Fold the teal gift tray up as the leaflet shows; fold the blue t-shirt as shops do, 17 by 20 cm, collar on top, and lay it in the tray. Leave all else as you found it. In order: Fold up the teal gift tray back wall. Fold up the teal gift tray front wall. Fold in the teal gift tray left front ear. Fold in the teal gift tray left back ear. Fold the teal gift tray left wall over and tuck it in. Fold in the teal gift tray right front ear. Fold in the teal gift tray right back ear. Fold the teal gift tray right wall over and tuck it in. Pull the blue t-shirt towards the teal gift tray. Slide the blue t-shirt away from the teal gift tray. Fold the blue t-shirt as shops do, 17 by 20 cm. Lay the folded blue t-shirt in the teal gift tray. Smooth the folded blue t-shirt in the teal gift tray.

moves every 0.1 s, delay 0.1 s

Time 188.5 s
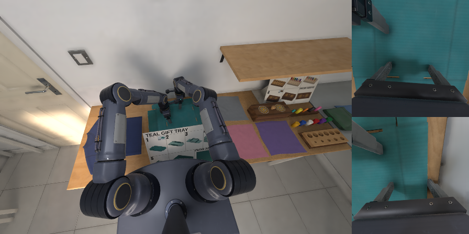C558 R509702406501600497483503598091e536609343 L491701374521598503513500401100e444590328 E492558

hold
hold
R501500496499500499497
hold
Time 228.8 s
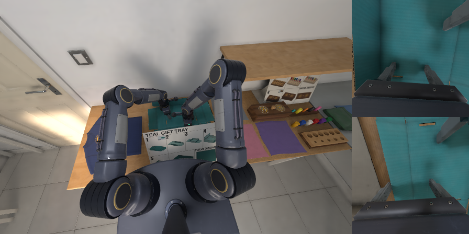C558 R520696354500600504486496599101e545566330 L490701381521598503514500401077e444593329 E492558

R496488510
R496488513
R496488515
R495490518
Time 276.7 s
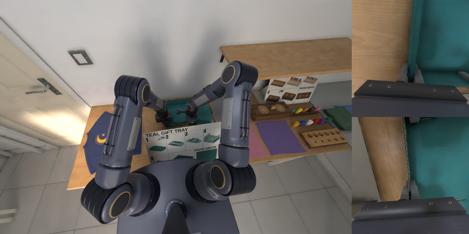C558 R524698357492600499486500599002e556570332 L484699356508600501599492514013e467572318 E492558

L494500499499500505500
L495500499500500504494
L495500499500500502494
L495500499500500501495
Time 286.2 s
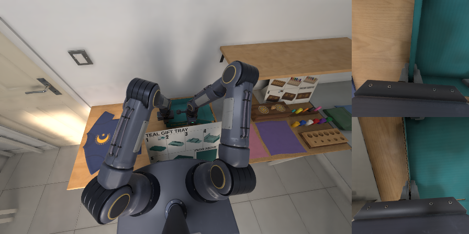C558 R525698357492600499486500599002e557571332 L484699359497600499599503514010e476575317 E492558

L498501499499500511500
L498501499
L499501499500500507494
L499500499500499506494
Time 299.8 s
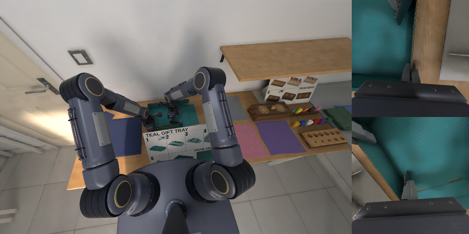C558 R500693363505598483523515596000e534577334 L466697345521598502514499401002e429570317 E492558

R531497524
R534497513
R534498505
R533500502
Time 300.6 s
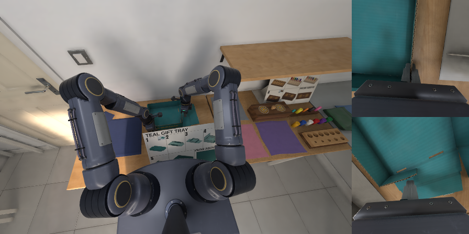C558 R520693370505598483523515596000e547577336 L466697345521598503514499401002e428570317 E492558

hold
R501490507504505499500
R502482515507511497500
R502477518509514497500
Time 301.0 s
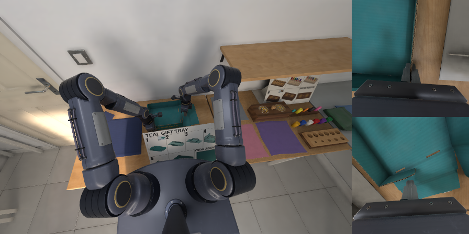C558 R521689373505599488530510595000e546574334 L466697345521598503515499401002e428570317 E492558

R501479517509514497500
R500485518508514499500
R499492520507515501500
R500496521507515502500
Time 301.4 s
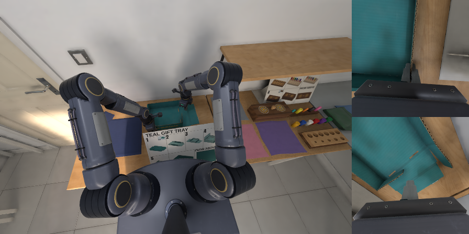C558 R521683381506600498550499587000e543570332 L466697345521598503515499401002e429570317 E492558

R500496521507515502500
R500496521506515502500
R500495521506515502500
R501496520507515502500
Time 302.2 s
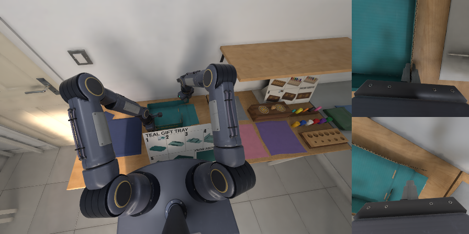C558 R520681399503599515582489555000e539573333 L466697345521598503515499401002e429570317 E492558

R498499519506514502500
R497499519506514502500
R497499519506514502500
R497500520506514502500
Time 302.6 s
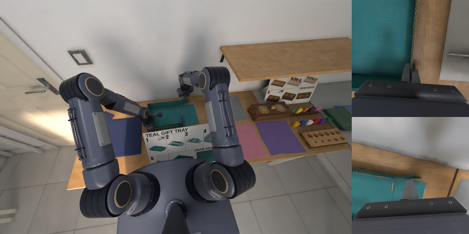C558 R520681408504597522592488536000e535577334 L466697345521598503515499401002e429570317 E492558

R498499521506514502500
R498498520506515502500
R499499517506514502500
R500508509504508502500
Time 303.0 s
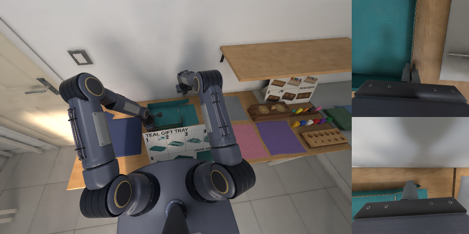C558 R519681416507596529598488515000e531581336 L466697345521598503515499401002e429570317 E492558

R501519502
R502525499
R503524497
R507514488
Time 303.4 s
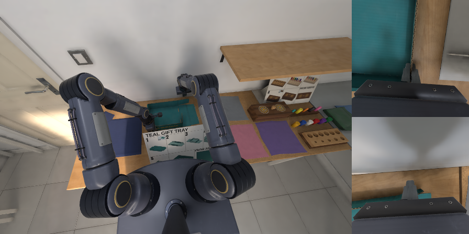C558 R520690417507595530599489513000e531587338 L466697345521598503515499401002e429570317 E492558

R511505478
R510499472499500500500
R507499470497500500500
R503499469496500500500
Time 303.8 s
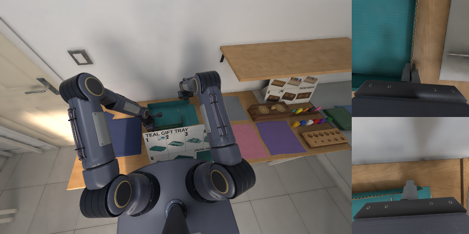C558 R523691405506596528599490513000e532580335 L466697345521598502514499401002e429570317 E492558

R499499469496500501500
R493499469496500501500
R487499469496500501500
R479500471496500501500
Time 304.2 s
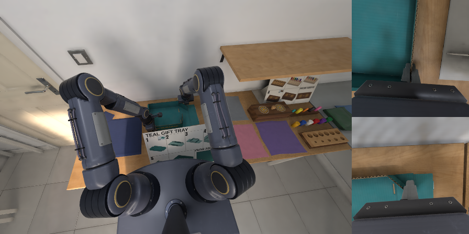C558 R520691394505597523599492513000e530574332 L466697345521598502514499401002e428570317 E492558

R473501475495500501500
R467500484495500501500
R465500491496500501500
R468499498496500501500
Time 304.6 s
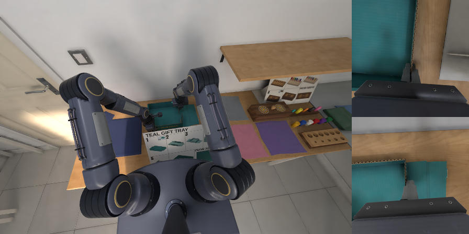C558 R507692387504598517599494514000e523574330 L466697345521598502515499401002e428570317 E492558

R473499502496500501500
R476499507
R477500511
R479500514
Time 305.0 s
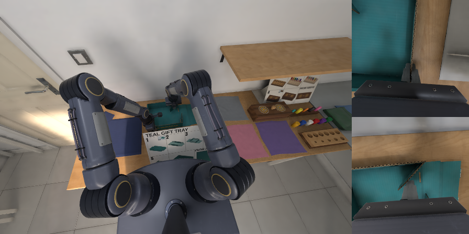C558 R497692390503599513599495514000e519579331 L466697345521598503515499401002e429570317 E492558

R482500515
R487499515
R492499513
R496499508
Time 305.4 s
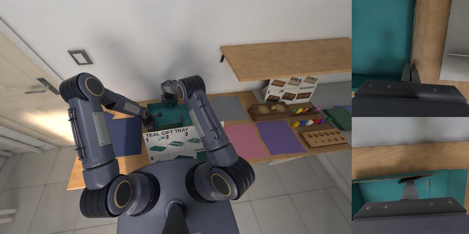C558 R491692396503599513599495514000e516586333 L466697345521598503515500401002e429570317 E492558

R501499501 L501500498500501500500
R510499489
R520498477
R530499473
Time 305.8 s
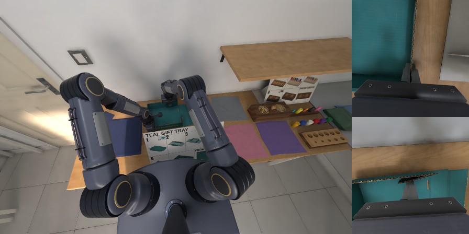C558 R495692391503599514599495514000e518581331 L466697345521598503515500401002e429570317 E492558

R536499479
R538499490
R535498499
R535498505
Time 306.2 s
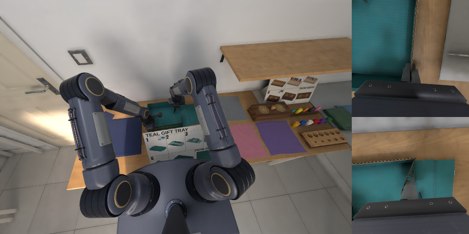C558 R509692388503599514599495514000e526574331 L466697345521598503515500401002e429570317 E492558

R532499506
R520499503
R508499501
hold
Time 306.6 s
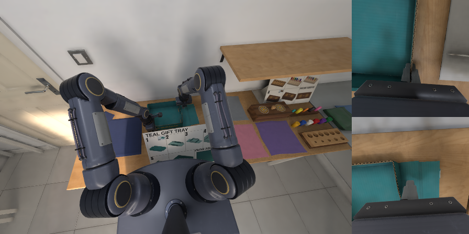C558 R517691389503599514599495514000e532574332 L466697345521598503514500401002e429570317 E492558

hold
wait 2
R501500499 L501500499 B500501500
R503500499 L503500499 B500502500
R504499499 L504500499 B500504500
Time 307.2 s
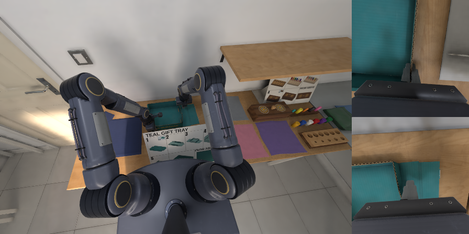C558 R518692390503599513599495514000e532574332 L466697345521598503515500401002e429570317 E492558

R505498500 L506500500 B500506500
R507499500 L507500500 B500507500
R509499500 L508500500 B500508500
R510499501 L510500500 B500510500
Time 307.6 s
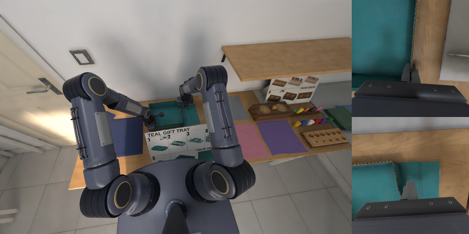C558 R521691390503599514599495514000e534574333 L469697345521598503515500401002e431570317 E492558

R511499501 L512500501 B500511500
R511500501 L512500501 B500512499
R513500501 L513499501 B500513499
R515499501 L515499501 B500515500
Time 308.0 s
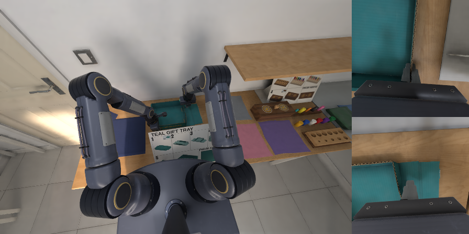C558 R526692391503599513599495514000e537574333 L474697346521598503515500401002e435570318 E492558

R515498501 L516500501 B500516500
R514499501 L515500501 B500516500
R516500501 L516500501 B500516499
R517500501 L517500501 B500517499
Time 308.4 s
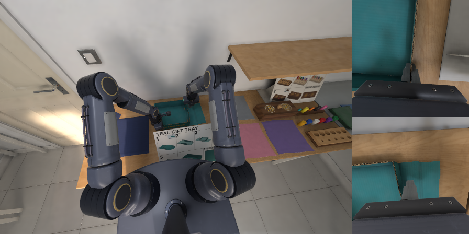C558 R532692391503599513599495514000e542573334 L481697347521598503515500401002e441571319 E492558

R517499502 L517499501 B500517500
R517499502 L516500501 B500517500
R517499502 L517500501 B500517500
R516499501 L517499502 B500517499
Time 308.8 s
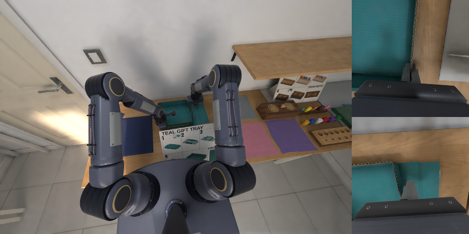C558 R539692392503599513599495514000e546574334 L488697348521598503515500401002e446571320 E492558

R516499501 L517499502 B500517499
R516499501 L515500501 B500517499
R515499502 L515500501 B500516500
R514499501 L514499501 B500515500
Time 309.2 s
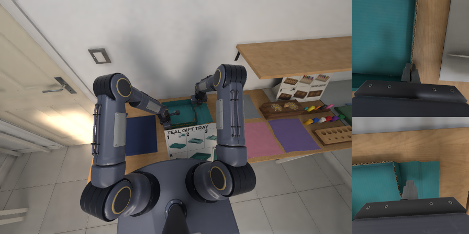C558 R546692393503599513599495514000e551574334 L494697349521598503514500401002e451572321 E492558

R513499501 L513499501 B500514500
R513499501 L513500501 B500513500
R510498501 L511500500 B500511500
R510499500 L510499500 B500510500
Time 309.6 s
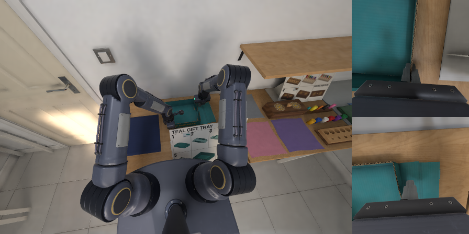C558 R551691394503599514599495514000e555574334 L500697349521598503514500401002e456573321 E492558

R509500500 L509499500 B500509499
R507499500 L507500501 B500508499
R506499500 L506500500 B500506500
R505499500 L504499500 B500505500
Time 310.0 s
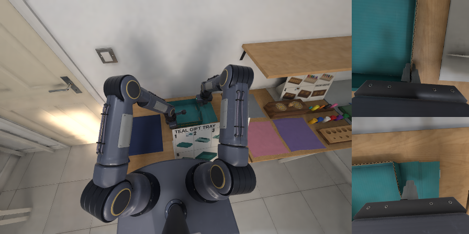C558 R555691394503599514599495514000e557575334 L503697350521598503515500401002e458574321 E492558

L503499499 B500503500
hold
R500499499
hold
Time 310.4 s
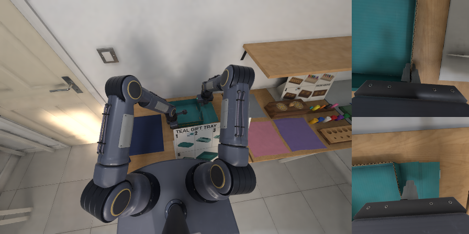C558 R555692394503599513599495514000e557575334 L504697350521598503515500401002e458574321 E492558

hold
hold
R512501493497500504500
R524504488494499509500
R532505486492499512500
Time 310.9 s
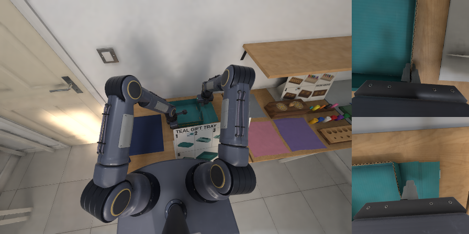C558 R559692393499599511599499514000e565576333 L504697350521598503514500401002e459574321 E492558

R530504487492499512500
R529502487492500511500
R527503487493500511500
R526505491495499513500 L499499499
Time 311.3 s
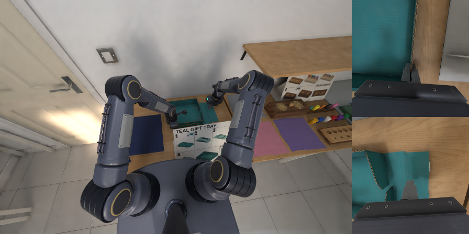C558 R571694388482598499597518514000e581583331 L504697350521598503514500401002e458574321 E492558

R527507494497500514500 L499498499
R527506495498500514500
R524505494498500514500 L500497499
R514502496499500509500 L500491499
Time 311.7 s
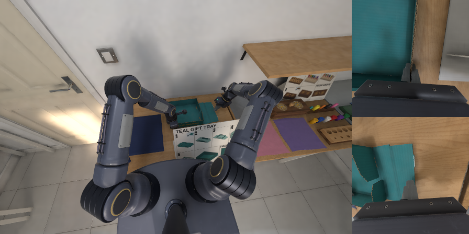C558 R582697385463593495592537513000e593595327 L503696350521598503515499401002e458573320 E492558

R505500498 L500485499
L499482499
L499482499
L499482499
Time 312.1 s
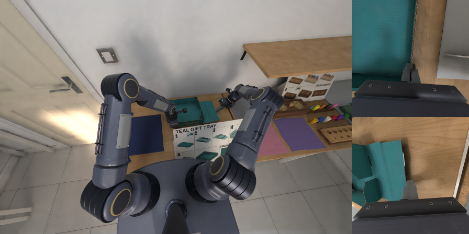C558 R585697384458590494590543513000e595596327 L504691350521598503515499401002e456569318 E492558

L499483500
L499489499
hold
L500499499
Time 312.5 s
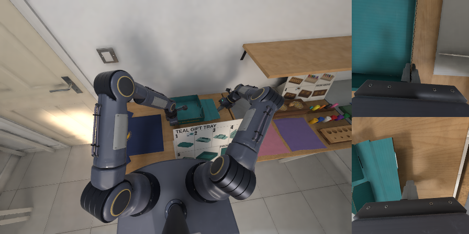C558 R585697384458591494590542513000e595596327 L503685350521598502514499401002e455566316 E492558

hold
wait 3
R498499499
hold
hold
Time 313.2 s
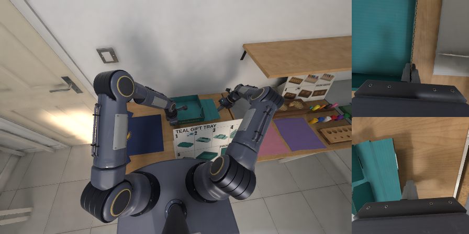C558 R585698385458591494590542513000e595596327 L504686350521598502514499401002e455566316 E492558

hold
R497499497 L500504500
R495499497 L500509500
R493499497 L499511499
R494498499500500499500 L499509498
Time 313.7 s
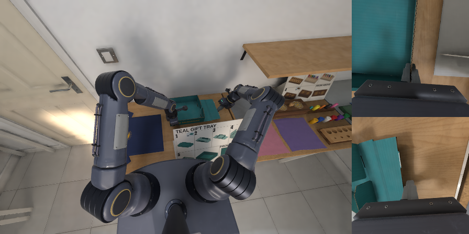C558 R583698384458591494590542513000e594595327 L504688350521598502514499401002e456568318 E492558

R495497499500500498500 L498510498
R496496499500500497500 L499511498
R496496498501500496500 L499513499
R495495498501500495500 L499512499
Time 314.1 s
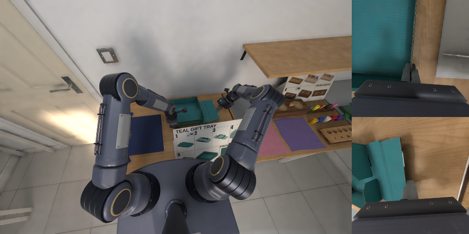C558 R582697384461592494591539513000e593592327 L503693349521598503515499401002e457571319 E492558

R494492498501500493500 L499510499
R492486498501500491500 L500507499
R490480498502500490500
R487477498502500489500
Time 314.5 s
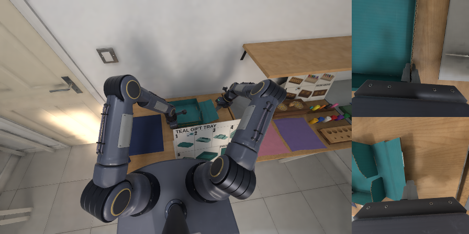C558 R580693384471596496595529513000e588583327 L503697350521598503515500401002e458573320 E492558

R484476498502500489500
R483477497501500491500
R488485498500500494500
R495494498500500498500 L500501498
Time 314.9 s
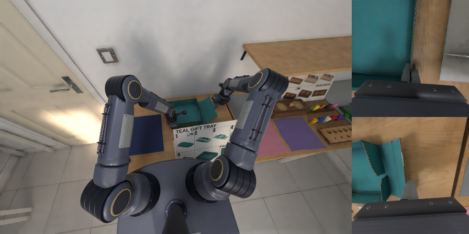C558 R575684383485599498598515514000e579573326 L503697350521598505515502401002e459573320 E492558

hold
hold
hold
R491492498500500499514
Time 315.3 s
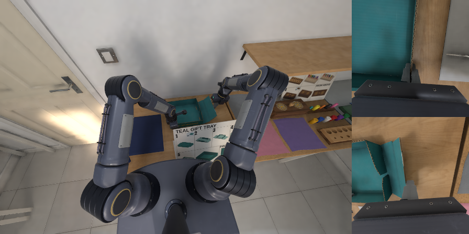C558 R574684383486599498598514514000e579572326 L503697350521598504515500401002e458574321 E492558

R484484496500500498510
R479482495
R480486495500500500522
R482490496500500502500
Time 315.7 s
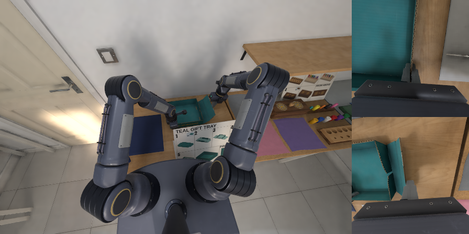C558 R568678382488599498598512514007e575566325 L503697350521598503515500401002e458574321 E492558

R482495496499500504529
R482498496499500507500
R480500497499500509517
R481503497498500511500
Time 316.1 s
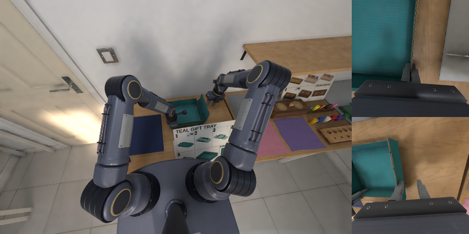C558 R560676381479598497597521514049e576566324 L503697350521598503515500401002e458574321 E492558

R481506497498500511511
R483509497498500512500
R485510497499500511500
R484511496499500510503
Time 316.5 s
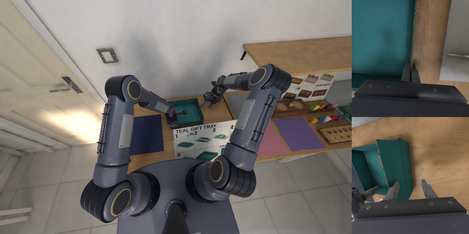C558 R554679380465593494593535513059e581572325 L503697350521598503515500401002e458574321 E492558

R484511496499500508500
R488507497
hold
R497500498
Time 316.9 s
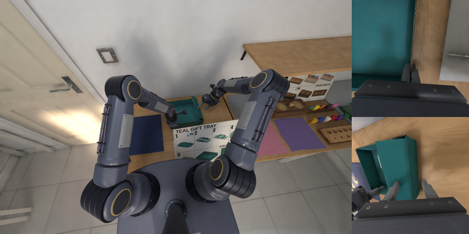C558 R550683380456590494589544513061e583576326 L503697350521598503515500401002e458574320 E492558

hold
hold
R487501496500500501503
R478504494499500502497
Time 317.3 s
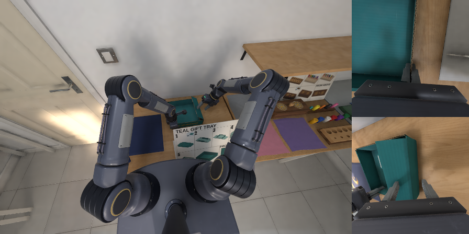C558 R550683380456590494589544513061e583576326 L503697350521598503515500401002e458574321 E492558

R479508494
R487512496500499499495
R492512497501499493500
R495510497502500486495
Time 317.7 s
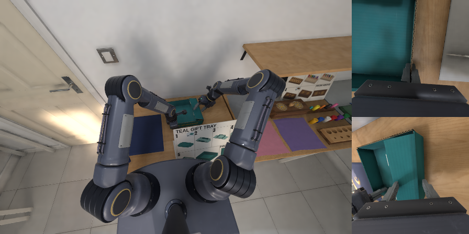C558 R543686378456590493589545513057e579577329 L503697350521598503515500401002e458574321 E492558

R495508497503500483500
R495507497503500483500
R495504498502500489500
R496502498
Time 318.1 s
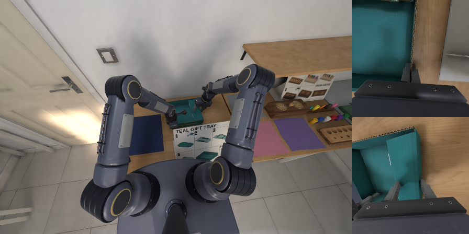C558 R542689378478598497597522514055e566571331 L503697350521598503515500401002e458574321 E492558

hold
hold
R498504498500500495497
R498508498501500489492
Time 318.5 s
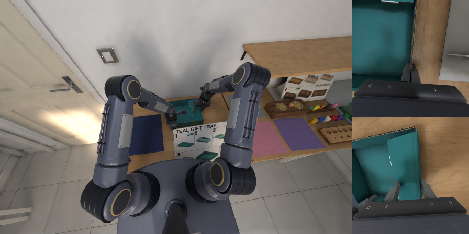C558 R542689378480598497597520514055e564571331 L503697350521598503515500401002e458574321 E492558

R498510498502499487500
R497511498502499489490
R498513498501500493500
R498514498500500497489
